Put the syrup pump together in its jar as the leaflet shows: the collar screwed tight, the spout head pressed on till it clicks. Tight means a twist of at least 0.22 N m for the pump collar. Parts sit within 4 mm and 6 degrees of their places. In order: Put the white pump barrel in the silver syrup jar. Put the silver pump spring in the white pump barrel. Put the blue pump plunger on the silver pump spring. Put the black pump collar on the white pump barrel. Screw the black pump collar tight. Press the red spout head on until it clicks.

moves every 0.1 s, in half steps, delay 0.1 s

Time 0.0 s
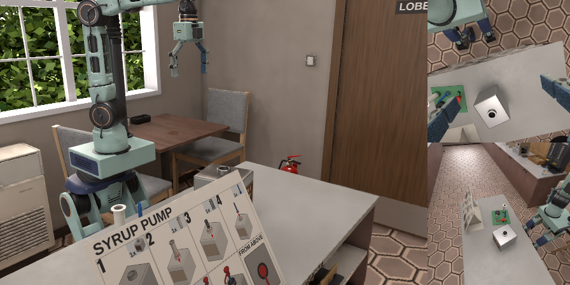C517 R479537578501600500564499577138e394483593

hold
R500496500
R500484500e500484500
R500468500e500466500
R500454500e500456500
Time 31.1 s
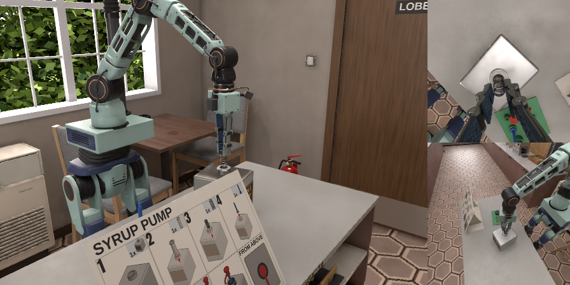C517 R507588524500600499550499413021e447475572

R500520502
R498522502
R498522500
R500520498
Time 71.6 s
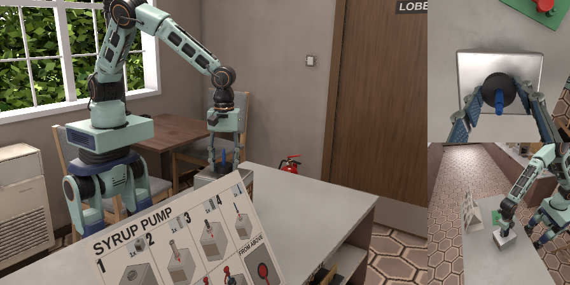C517 R508602523500600501403499526057e438482544

R500502500500596500500
R500500500500594500500
R500500500500594500500
R500500500500594500500
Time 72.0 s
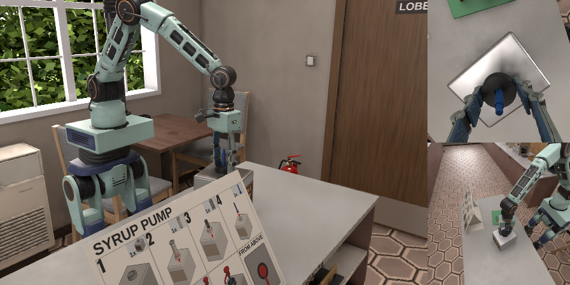C517 R508602523500600501444499583057e441480549

R500500500500594502500
R500500500500594502500
R500500500500594500500e510498517
R500500500500594500500
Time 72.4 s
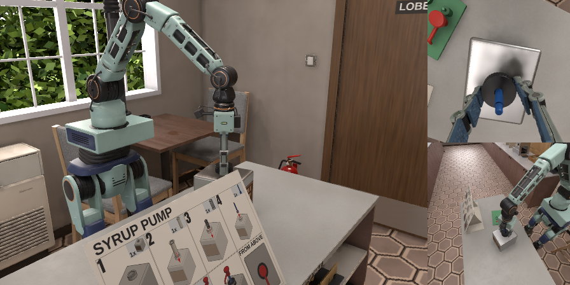C517 R508602523500600501512499599057e444479554

R500500500500594500500
R500500500500594500500
R500498500500596500500
R500498500500594500500
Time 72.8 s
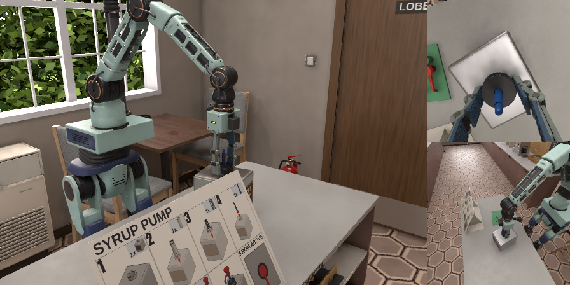C517 R507602523501600500574499567057e447479559

R500498500500588500500
R500500500500570500500
R500500500500548500500
R500500500500522500500
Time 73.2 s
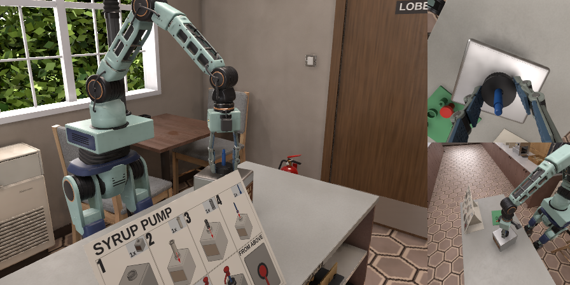C517 R507602523501600500599499510057e449479563

hold
hold
R500500500500516500500
R500502500500536500500
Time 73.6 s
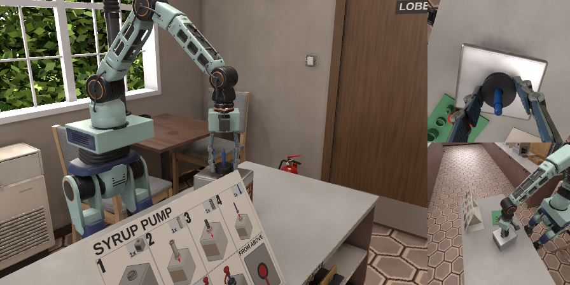C517 R507602523501600500600499500057e450479564

R500502500500558500500
R502502500500576500500
R502502500500586500500
R502502500498590500500
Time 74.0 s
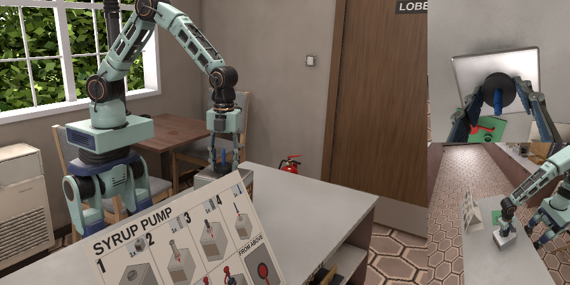C517 R507602523501600500592499460057e452480567

R502500500500590502500
R502500500500588500500
R502502500500588500500
R500500500500586500500
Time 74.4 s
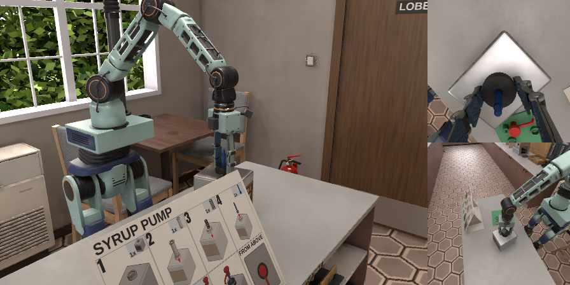C517 R507602524500600499539500408057e456481573

R500500500498590500500
R500500500500586500500
R500500500500566500500
R500502500500544502500
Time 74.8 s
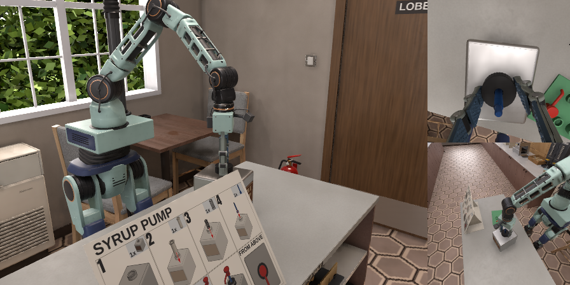C517 R508602524500600500483500401057e458482576

R500502500500522500500
hold
hold
R500502500500500502511
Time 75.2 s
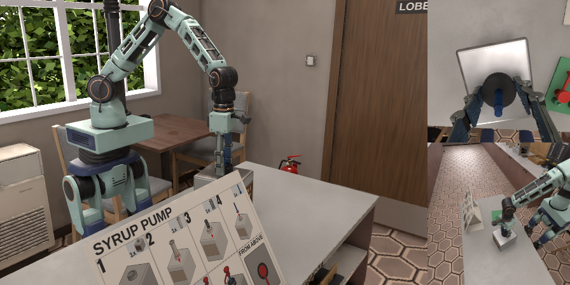C517 R508602524500600500463500407057e459483578

hold
hold
hold
R500498500500498500500
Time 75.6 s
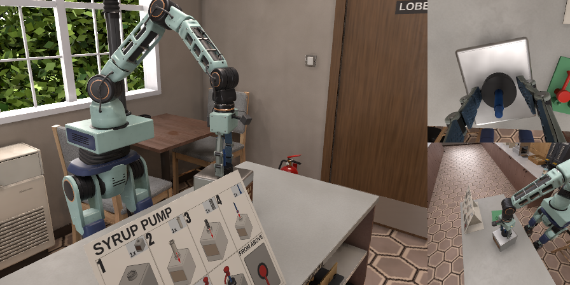C517 R508603524499600500462499407068e460483578

R500498500500484500500
R500498500500466500500
R500498500500434500500
R500500500500406498500
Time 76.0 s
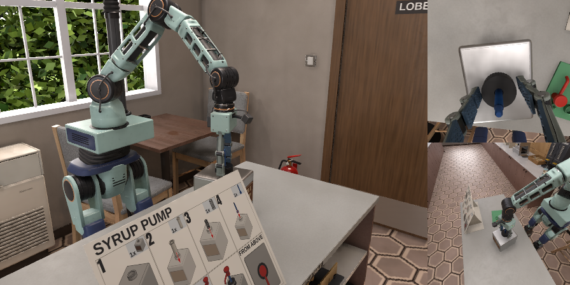C517 R508602524499600500474499403068e459483577

R500500498500394498500
R500500500500396500500
R500500500500394500500
R500500500500392500500
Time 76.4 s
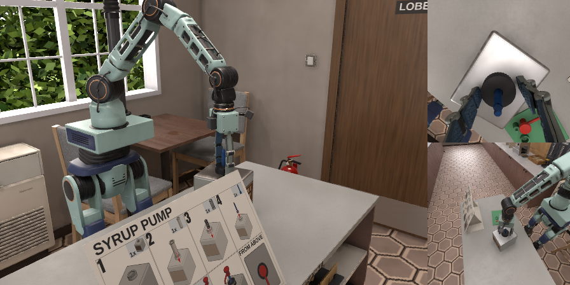C517 R507602524500600499555499417068e454480570

R500500500500392500500
R500500500500396500500
R500500500500394500500
R500500500502392500500
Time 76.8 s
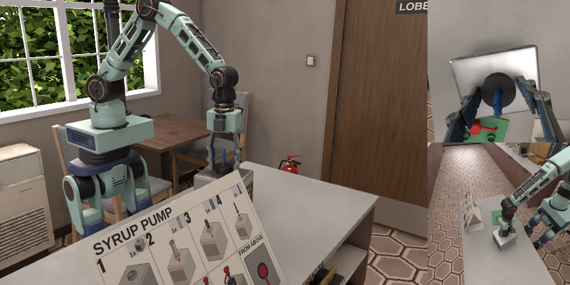C517 R507602523501600499598499483068e451479565

R500500500502394500500
R500500500500394500500
R500500500500394500500
R498500500500392500500
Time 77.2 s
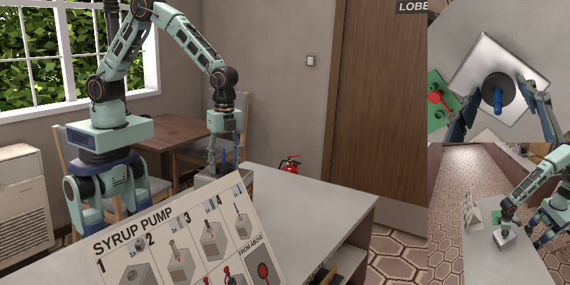C517 R508602523501600500586499550068e448479561

R498500500500394500500
R500500500500392500500
R502500500500392500500
R502500500500394500500
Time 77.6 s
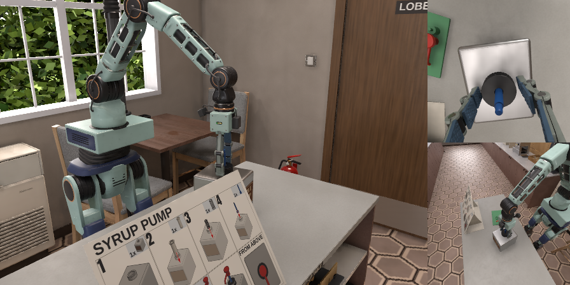C517 R508602523501600500522500597068e444479555

R500500500500396500500
R498500500500394500500
R500500500500392500500e480508465
R500500500500394500500
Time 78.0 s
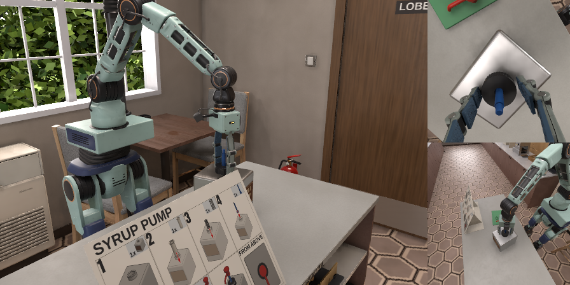C517 R508602523500600500437500578068e440481547

R500502500500394500500
R500500500500394500500
R500500500500396500500
R500500500500394500500
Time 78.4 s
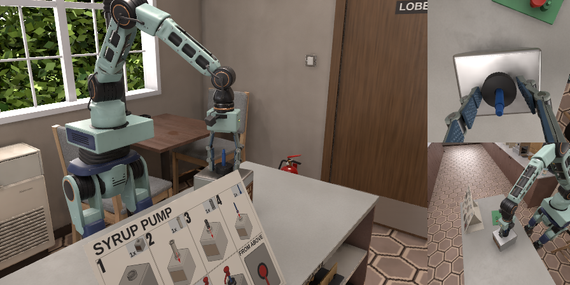C517 R508602523500600500402500518068e437483542

R500500500500394500500
R500500500500400500500
R500500500500438500500
hold
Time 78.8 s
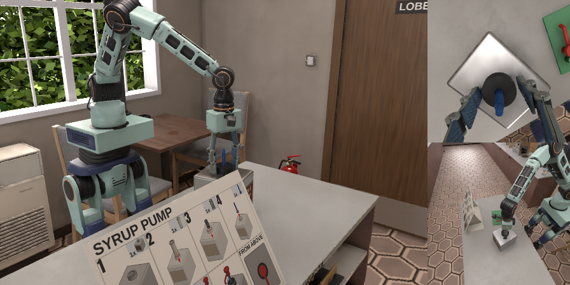C517 R508602523499600500418499443068e433486536

hold
hold
R500500500500500500487
hold
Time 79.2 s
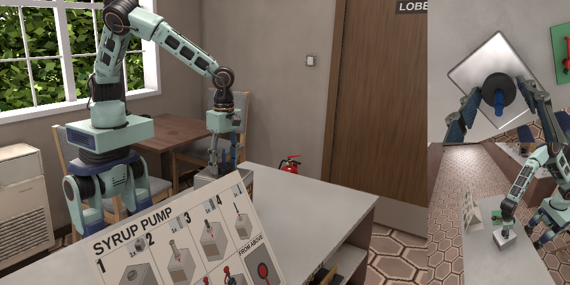C517 R508602524499600500423499436067e433486535

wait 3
R500500500500500500497
hold
hold
R500500500500516500500
R500502500500536500500
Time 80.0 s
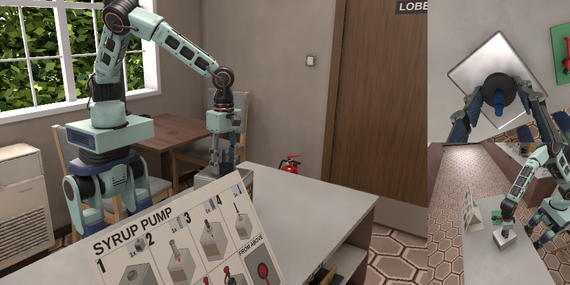C517 R508602524499600500424499435057e433486535

R500502500500558500500
R500502500500576500500
R500502500500586500500
R500500500500588500500
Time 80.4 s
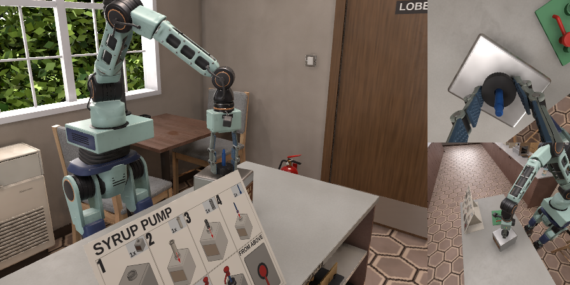C517 R508602523499600500404499472057e435484539

R500500500500588500500
R502500500500588500500
R502500500500588500500
R502500500500588500500
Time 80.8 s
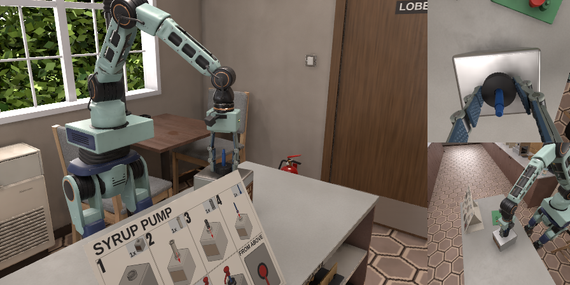C517 R508602523500600501407499536057e438482544

R502500500500588500500
R502500500500586500500
R502500500500588500500
R502500500500584500500
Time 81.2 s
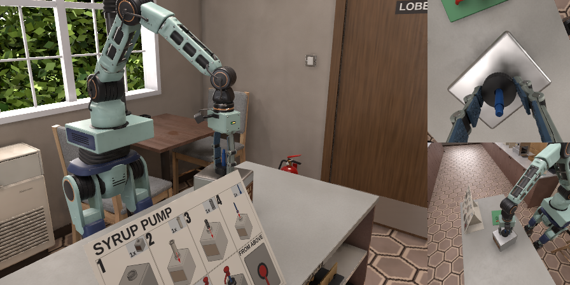C517 R508602523500600501449499586057e441481549

R502500500500566500500
R502500500500544500500
R502500500500522500500
R502500500500506500500
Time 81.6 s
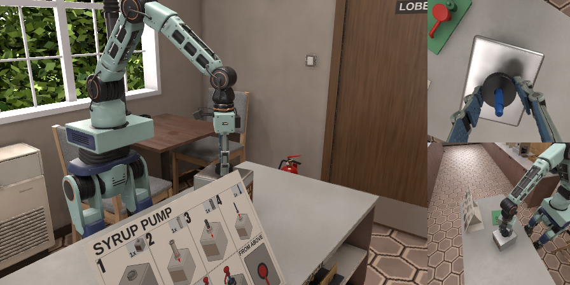C517 R508602523501600501497499600057e443480553

hold
hold
R502500498500514500500
R502500498500530500500
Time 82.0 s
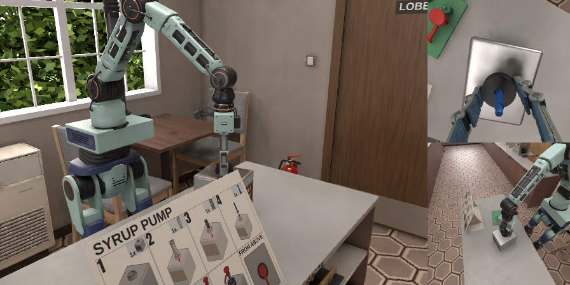C517 R508602523501600501500499600057e443480553

R502500500500536500500
R502500500500536500500
R502500500500536500500
R502500498500534500500
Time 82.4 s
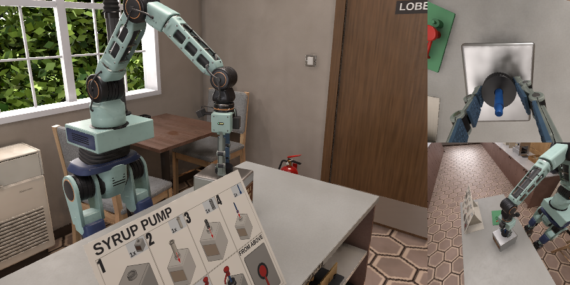C517 R508602523501600501525499597057e445480555

R502500498500520500500
hold
hold
R502500498500514500500
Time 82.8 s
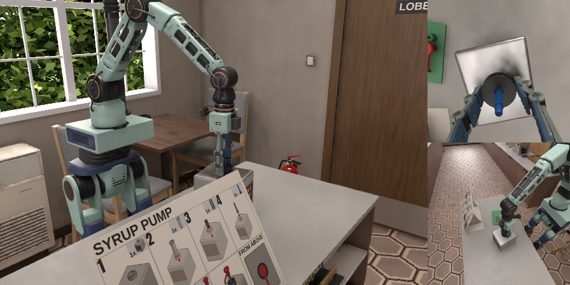C517 R508602523500600501541499591057e446480556

R502500500500530500500
R502502500500536498500
R502502498500536498500
R502502498500536500500
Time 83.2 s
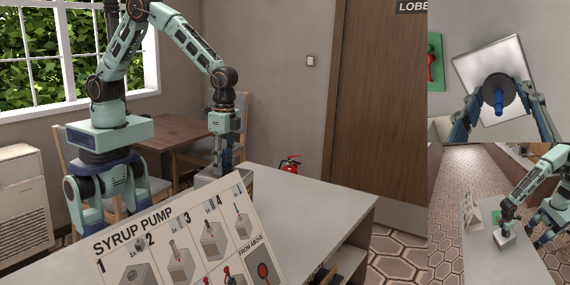C517 R508602523501600501557499582057e446479557

R502502498500534500500
R502502498500522500500
hold
hold
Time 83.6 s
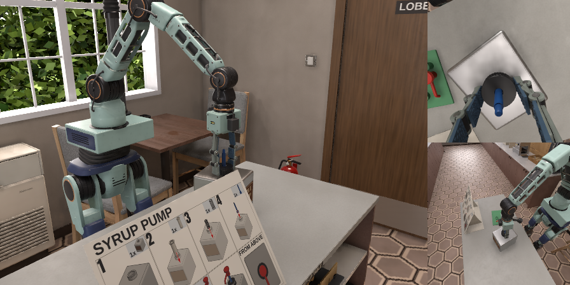C517 R507602523501600500574499567057e447479559

R502502500498514500500
R502502500498530500500
R502502500500536500500
R502502498500536500500
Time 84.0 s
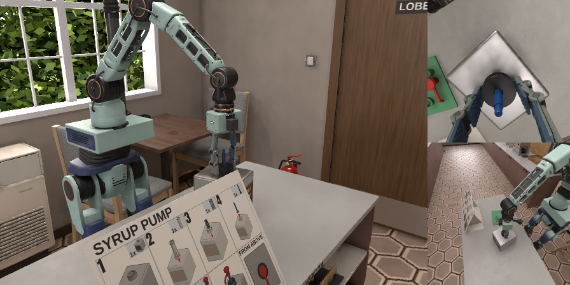C517 R507602523501600500582500557057e448479560

R500502500500536500500
R500502500500532500500
R500502500500520500500
hold
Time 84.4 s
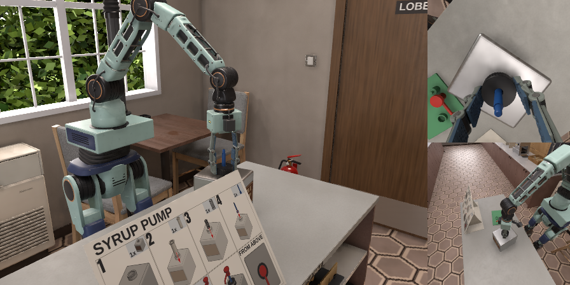C517 R507602523501600500594499534057e449479562

hold
R502502498500516500500
R502502498500530500500
R502502498498536500500
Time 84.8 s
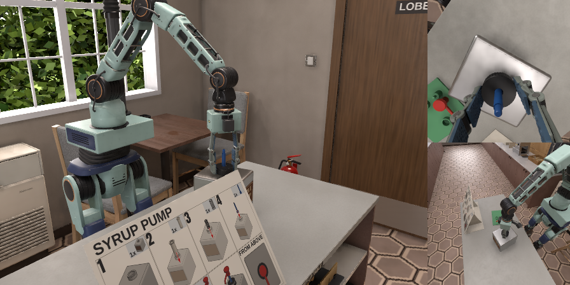C517 R507603523500600500597500526057e449480562

R500502498498538500500
R500502498500538500500
R502502498500534500500
R502502500500520500500
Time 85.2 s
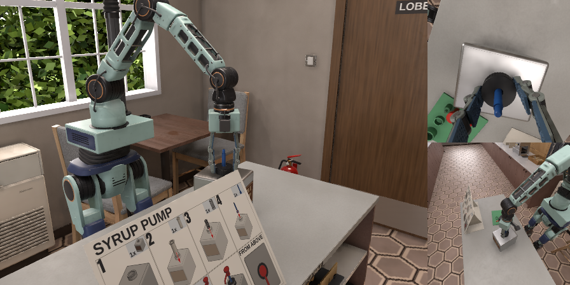C517 R507603523500600500600500499057e451480564

hold
R502502498500502500500
hold
R500502498500502500500
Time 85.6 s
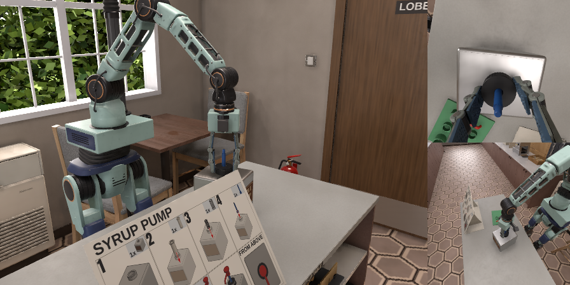C517 R507603523500600500599500490057e451480565

R500502500500516500500
R500502500498530500500
R500502500498536500500
R500502500500536500500
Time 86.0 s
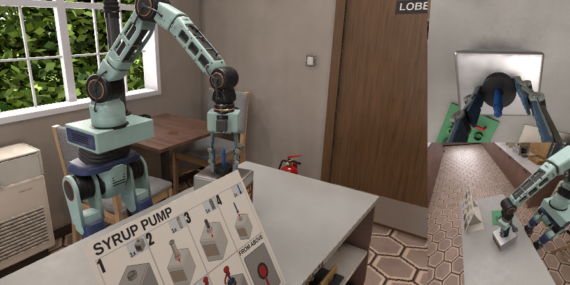C517 R507603523500600499598500478057e452480566

R500502498500536500500
R500502498500534500500
R500502498500522500500
hold
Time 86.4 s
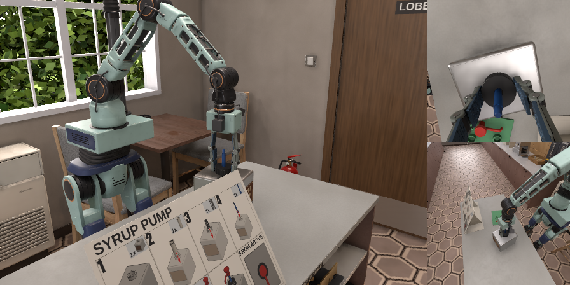C517 R507603523500600499588500453057e453480568

hold
R500502500500514500500
R500502500500526500500
R500500500500518500500
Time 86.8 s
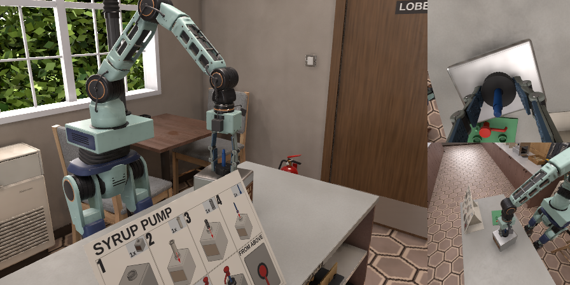C517 R507603523500600499583500444057e453480568

R500500500500506500500
R500500500
hold
R500500500500502500490
R500500500500502500490
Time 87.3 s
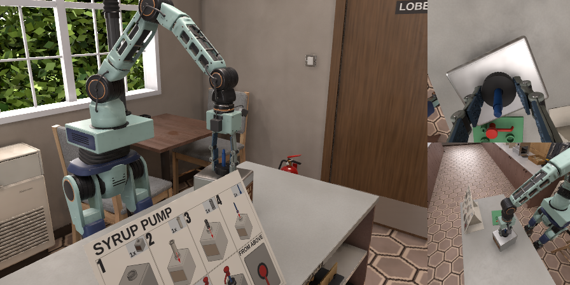C517 R507603523500600499580500440056e454480569

R500500500500500500490
hold
hold
hold
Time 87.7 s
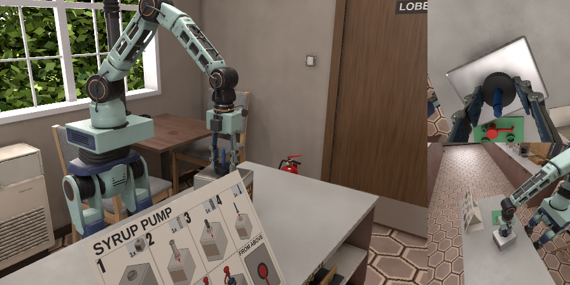C517 R507603523500600499580500440056e454480569

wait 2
R500500500500512500500
R500500500500522500500
hold
R500500500500508500500
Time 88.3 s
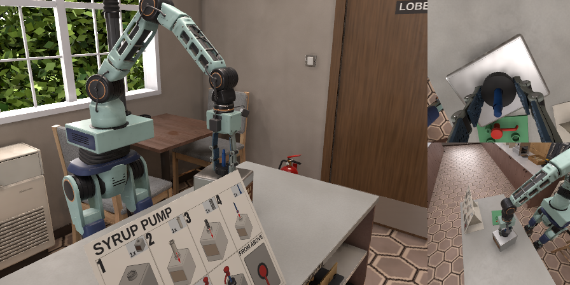C517 R507603523500600499574500433055e454480569

hold
hold
hold
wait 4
R500500500500514500500
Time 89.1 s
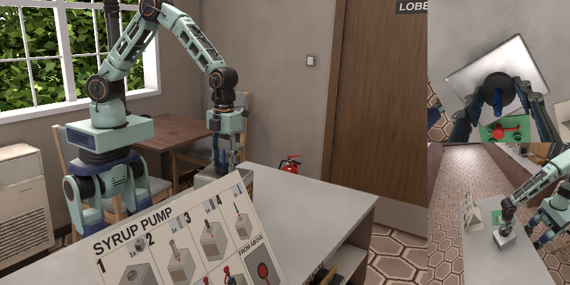C517 R507603523500600499573500432055e454480569

R500500500500526500500
R500500500500522500500
hold
hold
